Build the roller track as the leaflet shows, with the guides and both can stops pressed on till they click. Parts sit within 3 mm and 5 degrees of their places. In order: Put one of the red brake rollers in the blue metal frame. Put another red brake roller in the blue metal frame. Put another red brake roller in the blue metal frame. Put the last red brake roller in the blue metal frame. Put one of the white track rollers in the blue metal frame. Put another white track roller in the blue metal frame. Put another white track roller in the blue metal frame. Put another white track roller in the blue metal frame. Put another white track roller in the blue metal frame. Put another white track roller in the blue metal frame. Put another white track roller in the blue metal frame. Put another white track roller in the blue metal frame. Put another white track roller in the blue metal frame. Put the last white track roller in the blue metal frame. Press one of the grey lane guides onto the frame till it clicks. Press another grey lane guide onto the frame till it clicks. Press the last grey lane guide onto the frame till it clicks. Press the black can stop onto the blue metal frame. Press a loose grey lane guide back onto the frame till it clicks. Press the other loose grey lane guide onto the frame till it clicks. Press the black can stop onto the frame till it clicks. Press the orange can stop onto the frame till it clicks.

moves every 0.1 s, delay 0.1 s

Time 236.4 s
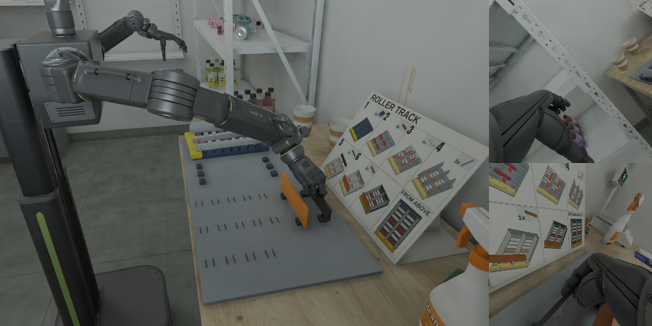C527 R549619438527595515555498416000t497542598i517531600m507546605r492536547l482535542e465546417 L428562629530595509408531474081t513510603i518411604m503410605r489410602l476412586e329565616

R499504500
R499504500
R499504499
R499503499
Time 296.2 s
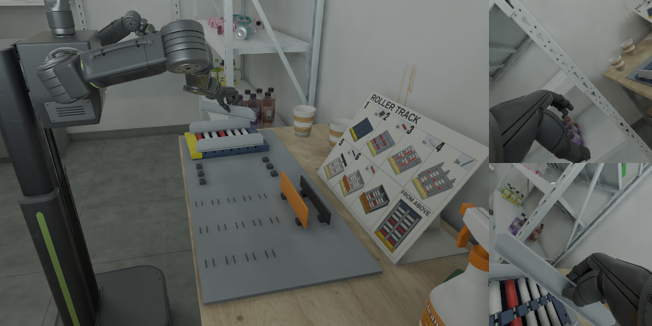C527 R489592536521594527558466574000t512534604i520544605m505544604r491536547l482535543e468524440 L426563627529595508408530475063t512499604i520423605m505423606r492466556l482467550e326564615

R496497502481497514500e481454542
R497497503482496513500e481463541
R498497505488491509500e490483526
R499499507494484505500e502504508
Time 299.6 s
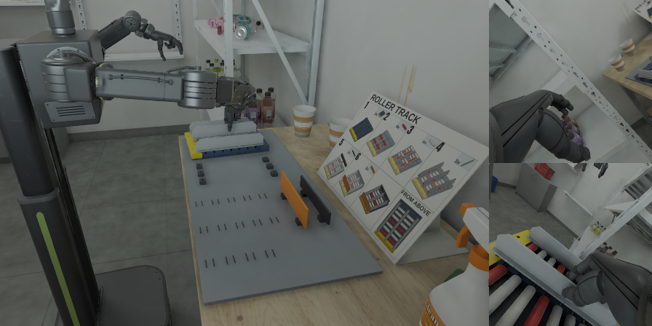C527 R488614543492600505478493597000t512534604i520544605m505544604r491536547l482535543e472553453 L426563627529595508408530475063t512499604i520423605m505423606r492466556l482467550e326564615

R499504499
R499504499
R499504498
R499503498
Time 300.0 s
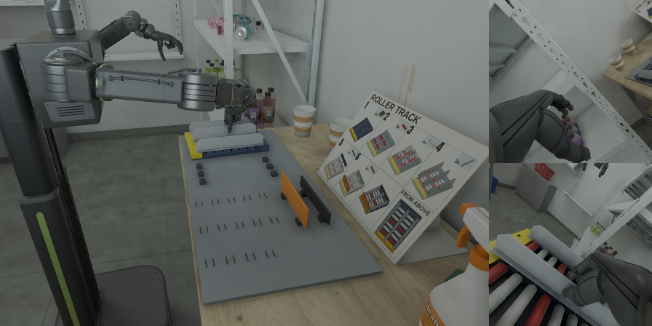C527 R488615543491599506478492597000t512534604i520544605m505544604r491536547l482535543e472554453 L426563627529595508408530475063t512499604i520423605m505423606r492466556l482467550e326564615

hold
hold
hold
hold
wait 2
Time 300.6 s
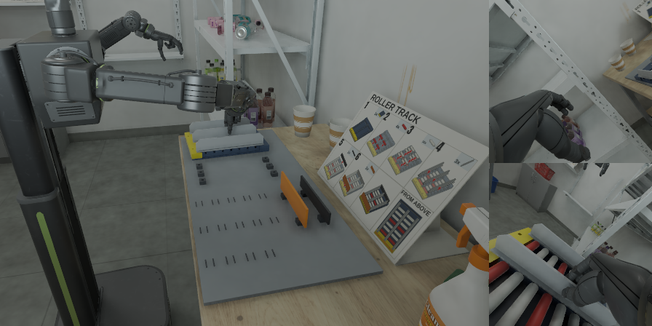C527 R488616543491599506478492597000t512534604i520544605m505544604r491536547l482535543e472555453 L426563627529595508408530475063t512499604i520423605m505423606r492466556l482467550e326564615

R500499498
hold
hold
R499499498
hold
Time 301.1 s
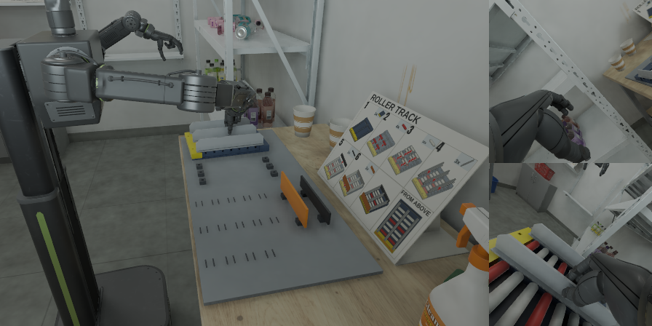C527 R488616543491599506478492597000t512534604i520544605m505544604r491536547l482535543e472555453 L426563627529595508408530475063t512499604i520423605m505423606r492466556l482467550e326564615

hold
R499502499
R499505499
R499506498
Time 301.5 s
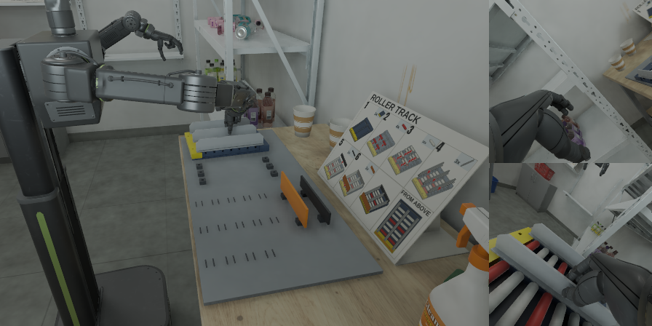C527 R488617543491599506478492597000t512534604i520544605m505544604r491536547l482535543e472555453 L426563627529595508408530475063t512499604i520423605m505423606r492466556l482467550e326564615

R499507498
R499508498
R499508498
hold
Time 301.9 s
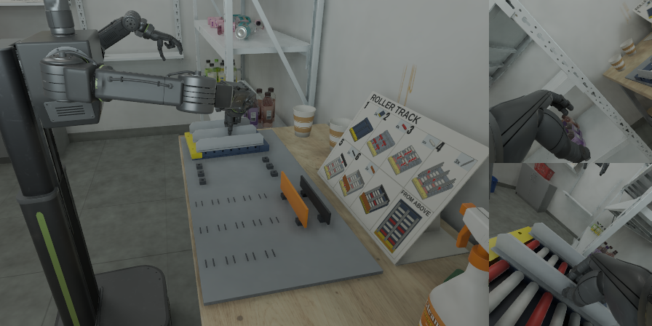C527 R488617543492599506478492597000t512534604i520544605m504544604r491536547l482535543e472555453 L425563627530595508408531475063t512499604i520423605m505423606r492466556l482467550e326564615

R499507498
R499505498
R499503498
Rt505533481i494480489
R499503498
hold
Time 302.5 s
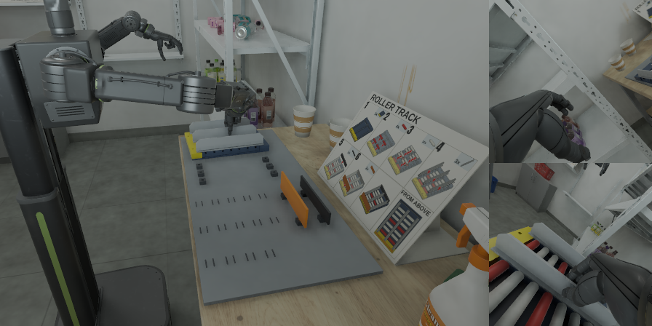C527 R488617543492599506478492597000t512534604i521544605m504544604r491536547l482535543e472556453 L426563627529595508408530475063t512499604i520423605m505423606r492466556l482467550e326564615

hold
Rt504527487i495484492m500487493
R499502498t503519492i496488494m500491495r500501499l500500499
Rt502513495i497491496m501494497
R499501498t502510497i498493497m501496498
R499500498t501508498i498495498
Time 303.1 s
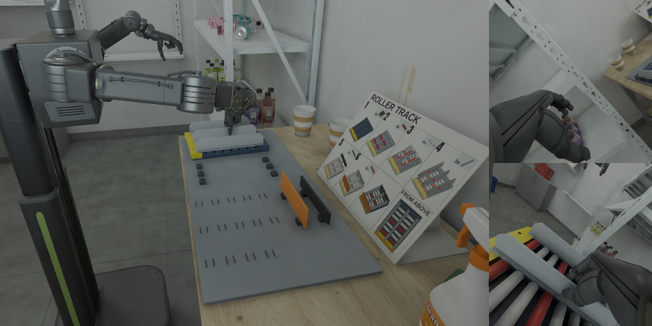C527 R489617543492599506478492597000t512533604i520544605m506545604r491537546l481535542e472555453 L426563627529595508408530475063t512499604i520423605m505423606r492466556l482467550e326564615

R499498498t501506498i499496498m499497498r500500501l500500501
R499497498t501505498m499498499r500499502l501500502
R499497498t501504499i499496499m500498500r500499502l501499502
R499497498i499497499m500499500r500499502l501499502
R499497498t501503499r500499503l500499502
Rl500499502
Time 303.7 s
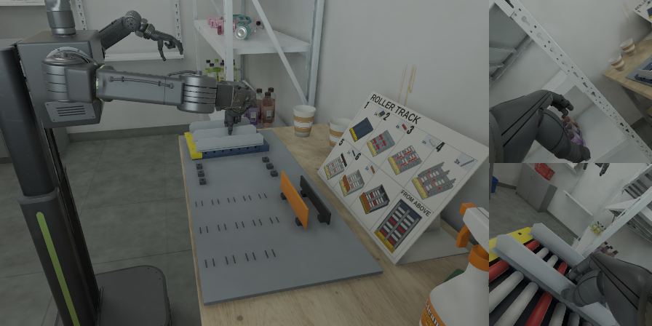C527 R489616543491599506478492597001t512532605i520545606m505546606r491535549l482534545e472555453 L426563627529595508408530475063t512499604i520423605m505423606r492466556l482467550e326564615

Rr500499502l500499502
Ri500497499r500500502
Rl501500501
Rt500502500r500500501l501500501
hold
Rt500501500i499499500m500499500
R499498498t500500499i499500500m500500501l500500499
Rt500499500i500501500m500501500
R499498499t500498500i500502500m500502500
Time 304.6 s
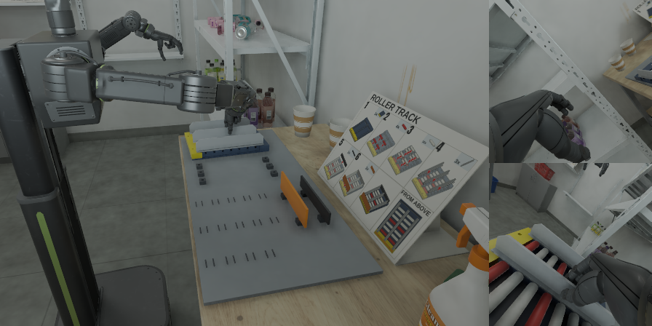C527 R489616543491599506478492597003t512532605i520547606m505547607r492534553l482533547e472555452 L426563627529595508408530475063t512499604i520423605m505423606r492466556l482467550e326564615

R499494499t500497500i500502500m500502499
R499485499t500497500i500503500m500503500e501489500
R501473496500501500500t500492500i500509500m500508500r500500501l500500501e502480497
R503461491500503500500m500508500r500500502
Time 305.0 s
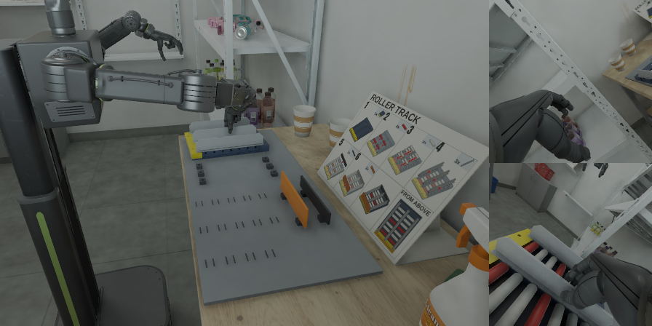C527 R488613543491599506478492597009t512528605i520550606m505550606r492534553l482533547e472552452 L426563627529595508408530475063t512499604i520423605m505423606r492466556l482467550e326564615

R511460477499510500500i500506499m500506499l500500502
R523469456499520499500
R533481438498528499500r500500501e493473444
R539490428498532499500l500500501e489474442
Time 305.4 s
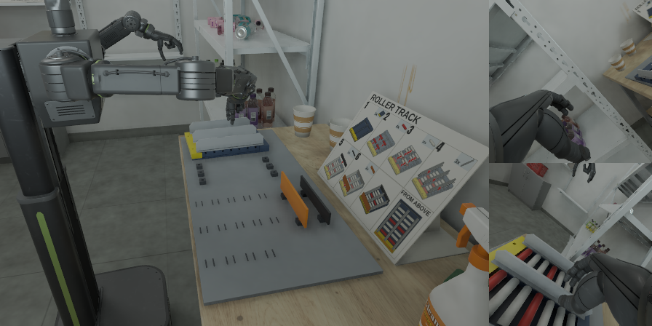C527 R492603537493600506487493599022t512522605i520557605m505557605r492534554l482533549e472545445 L426563627530595508408530475063t512499604i520423605m505423606r492466556l482467550e326564615

R540495425498534499500t500499500r500499501
R541497425498534499500
R540499425497534499500
R540500424497534500500e482486461
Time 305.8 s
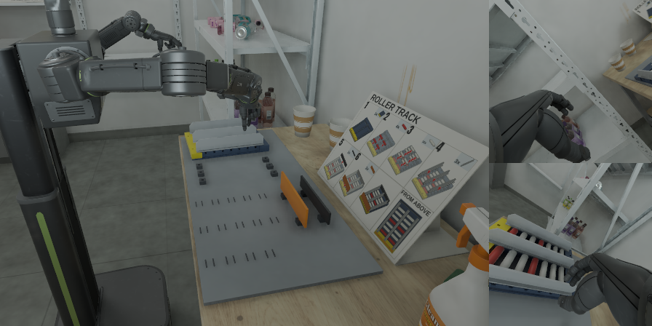C527 R505600514496600506524495597023t512522605i520557605m505558605r492534555l482533549e468537426 L426563627530595508408531476063t512499604i520423605m505423606r492466556l482467550e326564615

R541501424497534500500e482487466
R541502424497533500500e483493470
R542503424497533500500e485502473
R542504424497533500500
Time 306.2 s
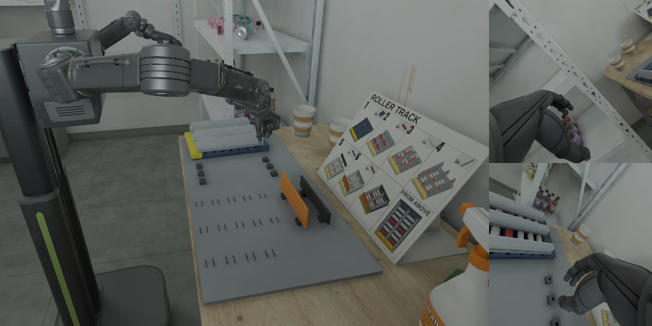C527 R520601486498600504562498579023t512521605i520557605m505558605r492533556l482533550e460534411 L426563627529595508408530475063t512499604i520423605m505423606r492466556l482467550e326564615

R542505425497533500500e489512480
R542506425497532500500e493510487
R542509424497531501500
R541511424497530501500
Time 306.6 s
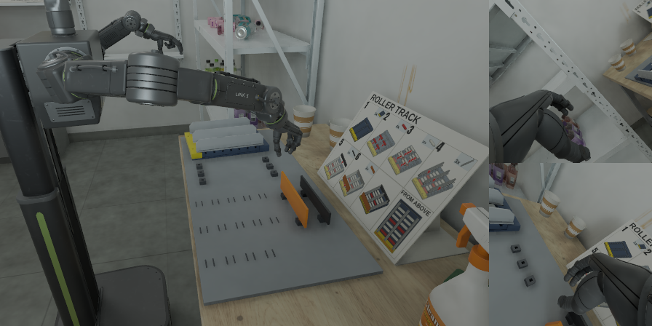C527 R531602465498600503583500555023t512521605i520557605m505558605r492533556l482533550e458536407 L426563627530595508408530476063t512499604i520423605m505423606r492466556l482467550e326564615

R537514430497527501500
R533517438497522500500
R525519453498515500500
R516520470
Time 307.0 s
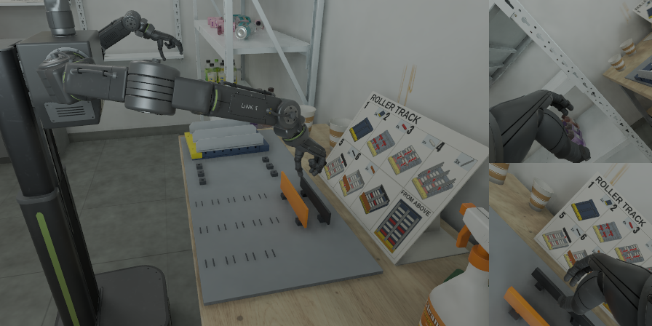C527 R544607442497600501596502528023t512521605i520557605m505558605r492533556l482533550e458540406 L426563627529595508408530475063t512499604i520423605m505423606r492466556l482467550e326564615

R508517484
hold
hold
hold
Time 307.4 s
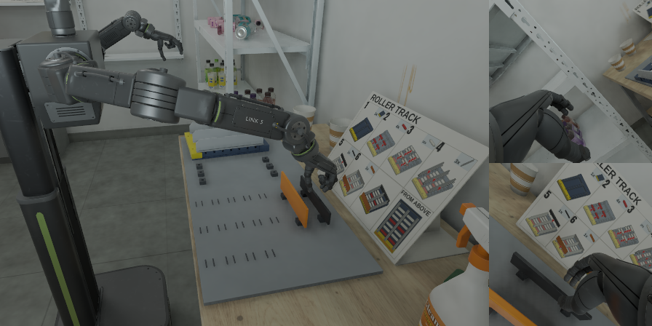C527 R548612435497600501598503521023t512521605i520557605m505558605r492533556l482533550e459544408 L426563627529595508408530476063t512499604i520423605m505423606r492466556l482467550e326564615

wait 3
R499500500
R499500501
hold
hold
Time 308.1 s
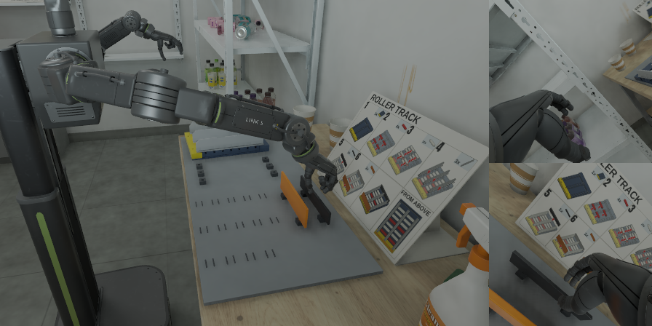C527 R548613435497600500598503521023t512521605i520557605m505558605r492533556l482533550e459544408 L426563627529595508408530475063t512499604i520423605m505423606r492466556l482467550e326564615

hold
R499506500
R499512500
R499518500e504506506
R499519500
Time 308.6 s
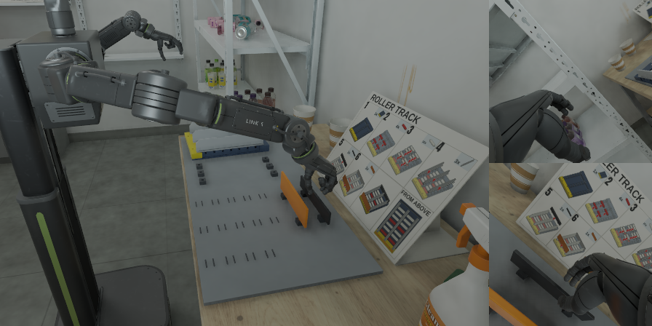C527 R548614435497600500598503521023t512521605i520557605m505558605r492533556l482533550e460545409 L426563627529595508408530475063t512499604i520423605m505423606r492466556l482467550e326564615

R499517500
R499512500
R499507500
hold
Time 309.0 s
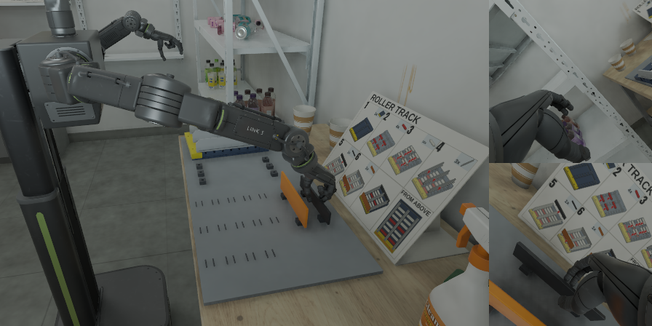C527 R548620435497600500598503521023t512521605i520557605m505558605r492533556l482533550e461548410 L426563627529595508408530476063t512499604i520423605m505423606r492466556l482467550e326564615

hold
hold
hold
Rt500506500i500496500m500495500
hold
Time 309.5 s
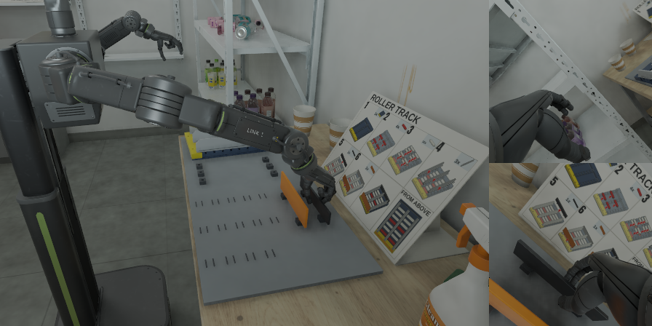C527 R548621435497600500598503521023t512522605i520557605m505557605r492533556l482533550e461548411 L426563627529595508408530475063t512499604i520423605m505423606r492466556l482467550e326564615

Rt500506500i500496500m500495500
Rt500505500i500496500m500495500
R499500499t500505500i500496500m500495500
Rt500505500i500496500m500495500
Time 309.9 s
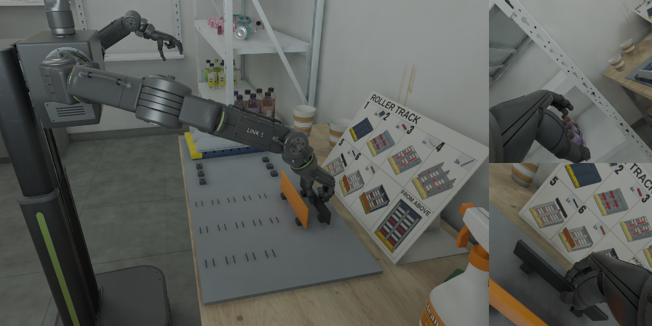C527 R548621435497600500598503521008t512530605i520551605m505550605r492533556l482533550e461548411 L426563627529595508408530475063t512499604i520423605m505423606r492466556l482467550e326564615

Rt500505500i499495500m500495500
Rt500503500i499495500m500497500
Rt500500499i500495500m500500499
Rt501511497i499497499m500496498
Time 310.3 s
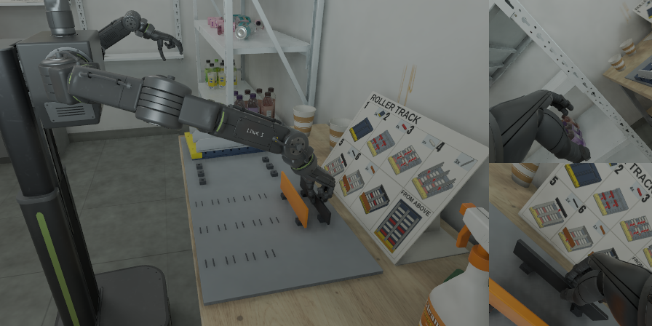C527 R548621435497600500598503521003t512531605i520547606m505547606r492533556l482533550e461548411 L426563627529595508408530475063t512499604i520423605m505423606r492466556l482467550e326564615

Rt503526489i498491496m499489495r500500498l501500499
Rt505537479i496485492m498483491l501500498
Rt506537476i496481490m498481488r500500497
Rt506537477l501500498
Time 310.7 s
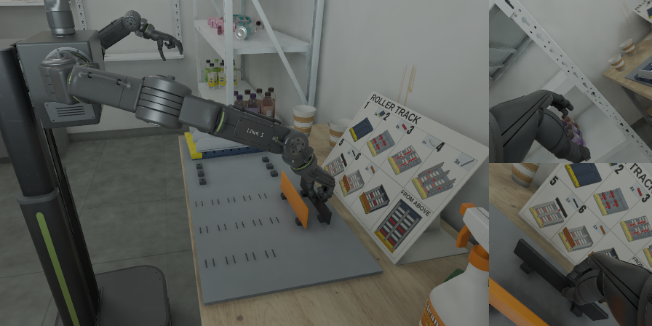C527 R548621435497600500598503521000t512534604i517547605m506547605r492533553l482533548e461548411 L426563627529595508408530475063t512499604i520423605m505423606r492466556l482467550e326564615

Rt506536477i499480490m498480488r500500498l501500498
Ri497481490r500500498
Rr500500498l500500498
hold
Rm499481488r500500498l500500498
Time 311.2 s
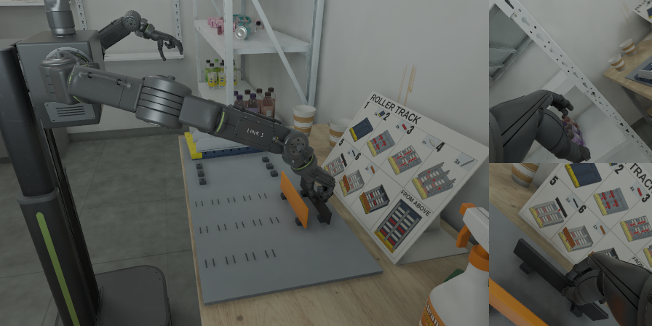C527 R548621435497600500598503521000t512534605i520546605m505546605r492533550l482533544e461548411 L426563627529595508408530475063t512499604i520423605m505423606r492466556l482467550e326564615

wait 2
R498497500r500501499l500501499
R498495500
R499492500
R499490500
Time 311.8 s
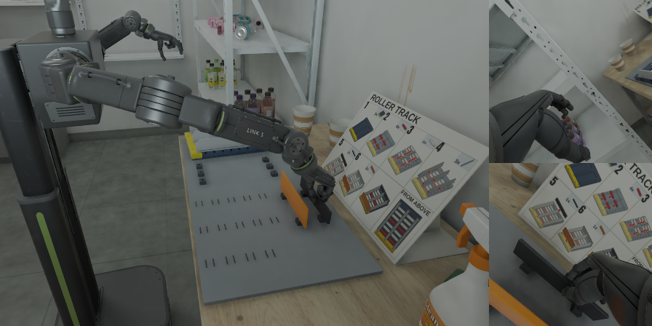C527 R548621435497600500598503521000t512534605i520546605m505546605r492534549l482534543e461548410 L426563627529595508408530475063t512499604i520423605m505423606r492466556l482467550e326564615

R499488500r500501499l500501500
R499486500
R499487500
R499488500
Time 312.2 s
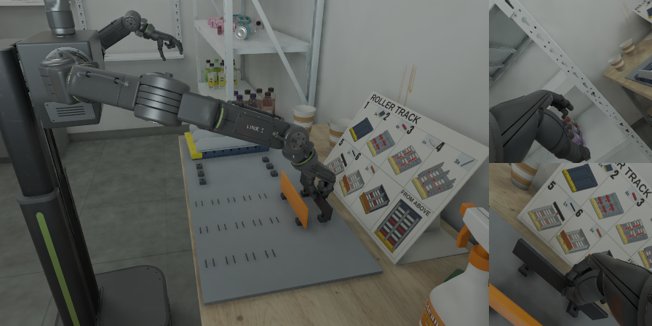C527 R548618435497600500598503521000t512534605i520546605m505546605r492535548l482535543e460546410 L426563627529595508408530475063t512499604i520423605m505423606r492466556l482467550e326564615

Rr499501499
hold
hold
hold
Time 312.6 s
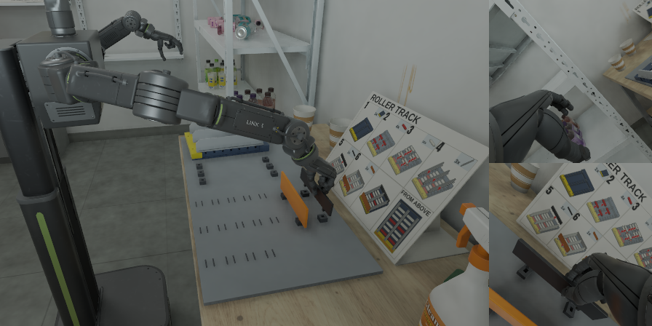C527 R548615435497600500598503521000t512534605i520546605m505546605r491536547l482535543e460545409 L426563627529595508408530475063t512499604i520423605m505423606r492466556l482467550e326564615

hold
R498491502
R497482505
R495469511500500499500
R493461518e496477497
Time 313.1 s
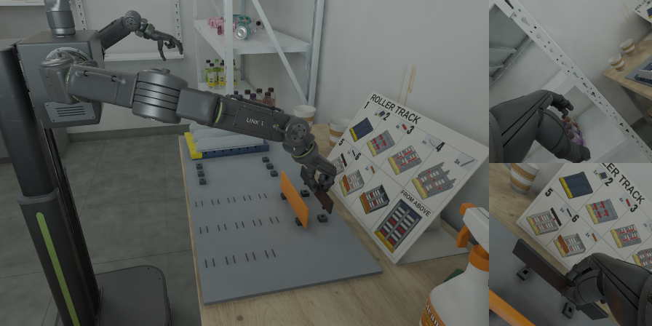C527 R548613436497600500598503521000t512534605i520546605m505546605r491536547l482535543e460544408 L426563627529595508408530476063t512499604i520423605m505423606r492466556l482467550e326564615

R489459531
R485463544500499499500
R482473557e504485509
R480484564500499499500
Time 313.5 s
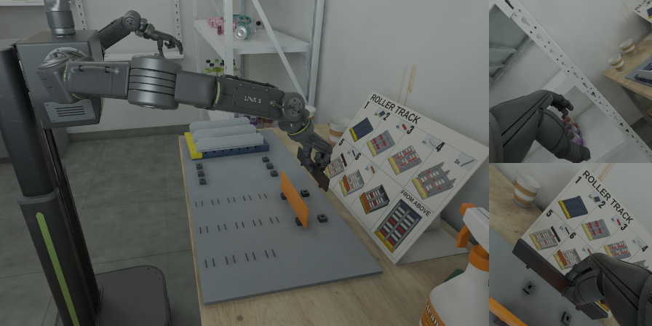C527 R545600446499600500598501521000t512534605i520546605m505546605r491536547l482535543e459535408 L426563627529595508408530475063t512499604i520423605m505423606r492466556l482467550e326564615

R479492568
R478497570
R478498570501499499500
R478499569e515494534
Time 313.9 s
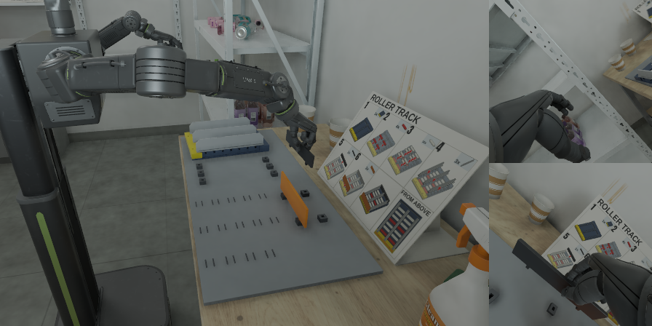C527 R539597466500600500598500522000t512534605i520546605m505546605r491536547l482535543e461533413 L426563627529595508408530475063t512499604i520423605m505423606r492466556l482467550e326564615

R478498569501499499500e515493538
R478498569501499498500e515493543
R477499570e514495546
R477500570e512497548
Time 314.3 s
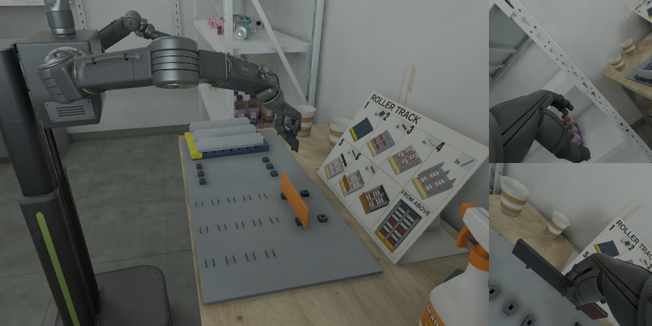C527 R533597489501600500597499522000t512534605i520546605m505546605r491536547l482535543e466531425 L426563627529595508408530475063t512499604i520423605m505423606r492466556l482467550e326564615

R478500570500499499500e511500552
R479500569e508500555
R479499569501499498500
R478499568
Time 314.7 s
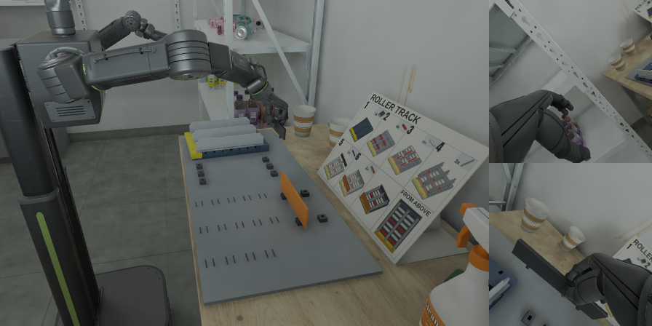C527 R526597512502600500597498523000t512534605i520546605m505546605r491536547l482535543e470530441 L426563627529595508408530475063t512499604i520423605m505423606r492466556l482467550e326564615

R478500568
R479502565e496507559
R481508557501499499500
R484515545
